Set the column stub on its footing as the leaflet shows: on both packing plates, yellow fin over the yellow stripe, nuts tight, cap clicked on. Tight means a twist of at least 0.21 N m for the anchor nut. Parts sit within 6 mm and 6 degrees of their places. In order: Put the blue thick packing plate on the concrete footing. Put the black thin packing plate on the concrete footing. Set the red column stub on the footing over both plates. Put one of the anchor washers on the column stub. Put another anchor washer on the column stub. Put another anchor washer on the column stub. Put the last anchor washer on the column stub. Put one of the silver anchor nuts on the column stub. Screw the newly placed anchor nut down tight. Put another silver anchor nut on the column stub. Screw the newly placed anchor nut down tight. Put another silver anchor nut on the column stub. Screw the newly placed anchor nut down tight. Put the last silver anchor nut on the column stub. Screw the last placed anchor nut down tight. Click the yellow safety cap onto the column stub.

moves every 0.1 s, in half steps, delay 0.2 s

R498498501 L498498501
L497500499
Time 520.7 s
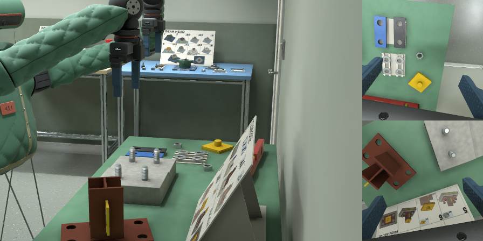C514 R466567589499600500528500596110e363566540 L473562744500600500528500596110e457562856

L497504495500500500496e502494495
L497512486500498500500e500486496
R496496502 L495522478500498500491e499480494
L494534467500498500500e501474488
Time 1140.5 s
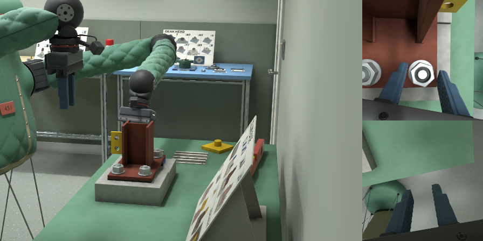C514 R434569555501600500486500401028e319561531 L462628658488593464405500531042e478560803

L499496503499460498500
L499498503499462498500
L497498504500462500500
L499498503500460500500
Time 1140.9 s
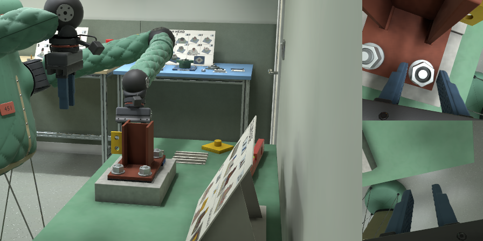C514 R434569555501600500486500401028e319561531 L463628658500592462400500501042e476553803

L499496503500460500500e496476475
L499496503500460500500
L499496503500460500500
L497498504500460500500
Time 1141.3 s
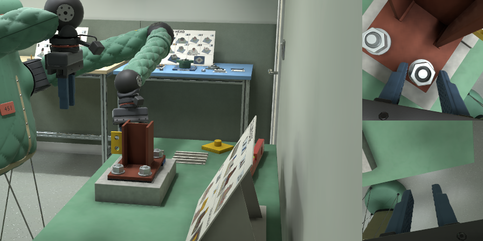C514 R434569555501600500486500401028e319561531 L463628658510592463404500472042e475548800

L498496501500460500500
L498496501500460500500e497480463
L499496503500462500500
L497498504500462500500
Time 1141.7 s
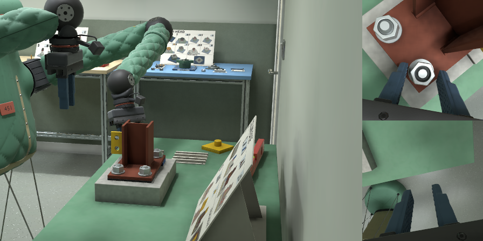C514 R434569555501600500486500401028e319561531 L463628659521593468417499445042e474543796

L497498504500460500500
L497498504500460500500
L497496504500460500500e497486459
L500496504500466500500
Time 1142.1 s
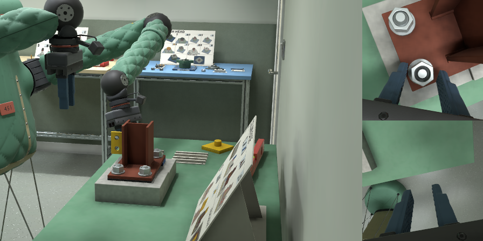C514 R434569555501600500486500401028e319561531 L463628659530593476439499421042e473538788

L499496503499482498500
hold
hold
L499498503500500500496
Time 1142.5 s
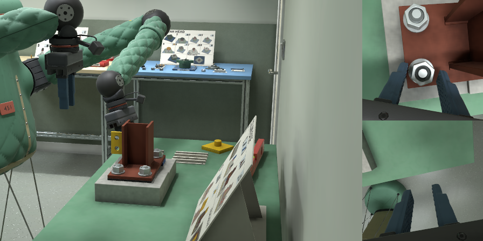C514 R434570555501600500486500401028e319561531 L463628659534592482456499410042e472536785

hold
L499498503
L499498503500500500495
hold
